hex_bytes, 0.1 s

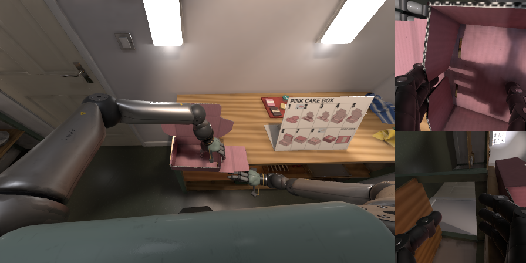R 192 750 236, -94 26 21, -25 -97 5, 52, tips 0 -36 145, 23 34 146, 0 34 146, -23 34 146. L 93 642 315, 31 95 -1, -95 31 3, 97, tips 0 75 145, 23 -42 153, 0 -40 153, -23 -42 153. Base. Head -4 54. Camera 1503, 0 81 59, 100 0 0

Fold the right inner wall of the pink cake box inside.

8008008008008008009508008008008008008008008008008008008008008008008008008005D18008008008008587EC8008577EB8008597EC800800800800800
